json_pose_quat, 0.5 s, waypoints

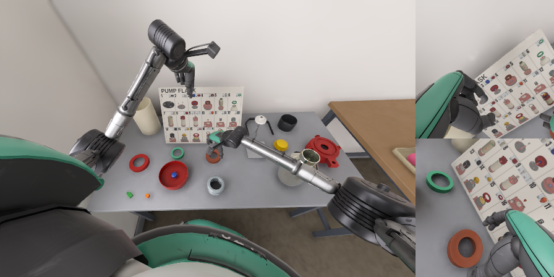R 473 126 770, 0 0 -100, 63 78 0, 85, tips 15 -3 125, 24 97 126, 6 97 126, -10 40 67, -21 39 59. L 518 240 1043, 0 -1 -100, -96 -27 0, 12, tips 15 -28 125, 15 -66 125, 6 -44 74, -10 -40 66, -22 -39 59. Base. Head 19 48. Camera 106 26 1344, 58 22 -79, 32 -95 -2
{"right": {"position": [0.473, 0.126, 0.770], "rotation": [0.001, 0.333, 0.943, 0.000], "gripper": 0.085, "thumb": [0.015, -0.003, 0.125], "index": [0.024, 0.097, 0.126], "middle": [0.006, 0.097, 0.126], "ring": [-0.010, 0.040, 0.067], "little": [-0.021, 0.039, 0.059]}, "left": {"position": [0.518, 0.240, 1.043], "rotation": [0.002, 0.798, -0.603, 0.004], "gripper": 0.012, "thumb": [0.015, -0.028, 0.125], "index": [0.015, -0.066, 0.125], "middle": [0.006, -0.044, 0.074], "ring": [-0.010, -0.040, 0.066], "little": [-0.022, -0.039, 0.059]}, "base": [0.000, 0.000, 0.000], "head": [0.330, 0.839]}

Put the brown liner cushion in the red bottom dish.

{"right": {"position": [0.468, 0.130, 0.751], "rotation": [0.002, 0.334, 0.943, 0.000], "gripper": 0.096, "thumb": [0.015, -0.010, 0.124], "index": [0.024, 0.103, 0.126], "middle": [0.006, 0.103, 0.125], "ring": [-0.010, 0.040, 0.066]}, "left": {"position": [0.519, 0.240, 1.043], "thumb": [0.016, -0.028, 0.124], "little": [-0.021, -0.039, 0.059]}}
